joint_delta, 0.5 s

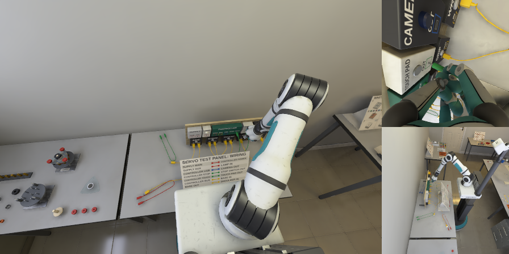R joints 38 54 105 -112 -12 -65, 533 -312 979, 34 -3 -94, -73 62 -28, 17, tips 0 32 85, 6 -3 144, -5 -10 125, -5 4 144, 18 6 102. Torso joints 937. Base. Camera 16 174 1875, 59 -9 -80, -14 -99 0

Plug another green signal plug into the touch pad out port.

R497503492480499523506t500496515i489507491m492492485r511491491l502501489 B500500500
